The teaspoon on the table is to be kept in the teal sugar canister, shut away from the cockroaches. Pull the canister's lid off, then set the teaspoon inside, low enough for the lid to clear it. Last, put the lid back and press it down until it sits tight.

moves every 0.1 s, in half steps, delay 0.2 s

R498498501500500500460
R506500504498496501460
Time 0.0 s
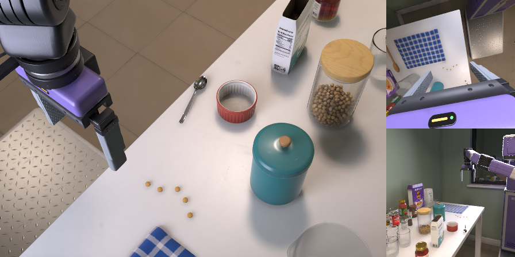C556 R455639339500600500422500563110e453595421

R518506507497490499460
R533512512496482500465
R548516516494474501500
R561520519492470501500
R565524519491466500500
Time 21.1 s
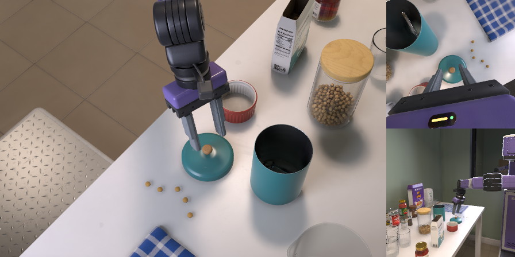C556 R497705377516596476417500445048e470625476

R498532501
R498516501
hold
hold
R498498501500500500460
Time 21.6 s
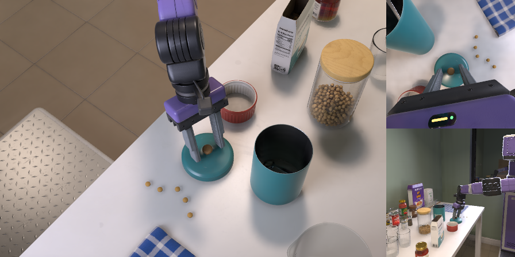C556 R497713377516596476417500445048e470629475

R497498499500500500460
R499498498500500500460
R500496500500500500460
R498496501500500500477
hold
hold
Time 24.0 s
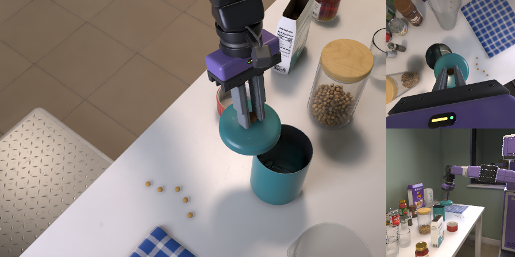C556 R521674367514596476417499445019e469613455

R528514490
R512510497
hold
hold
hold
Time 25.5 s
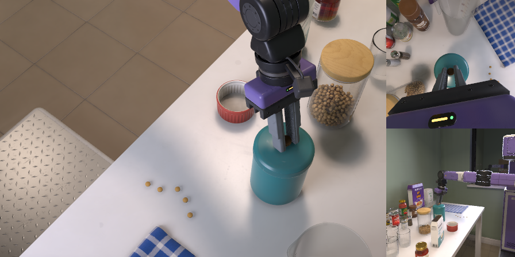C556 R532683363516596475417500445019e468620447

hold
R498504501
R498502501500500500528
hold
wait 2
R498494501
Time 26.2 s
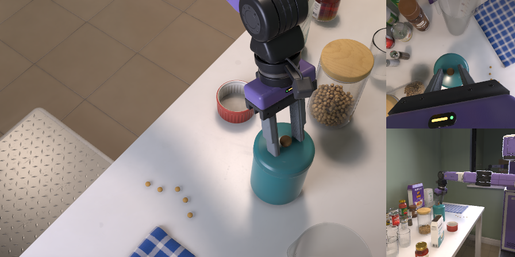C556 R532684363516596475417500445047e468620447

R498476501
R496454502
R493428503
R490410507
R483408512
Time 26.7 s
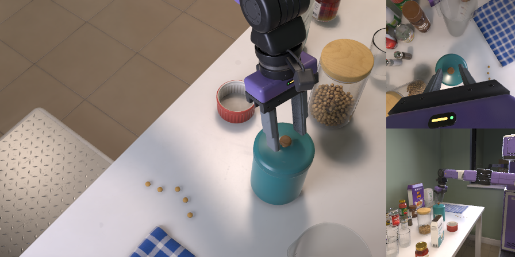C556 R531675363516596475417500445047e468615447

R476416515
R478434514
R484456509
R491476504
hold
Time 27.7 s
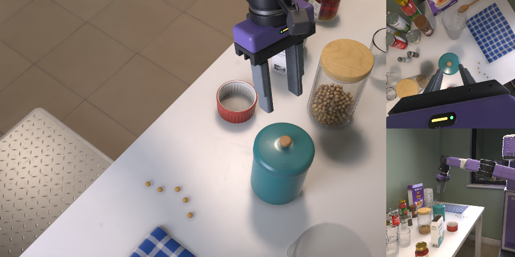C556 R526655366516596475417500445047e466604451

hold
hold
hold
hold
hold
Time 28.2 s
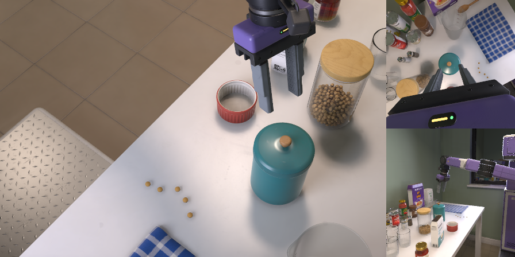C556 R526655366516596475417500445047e466604451

done
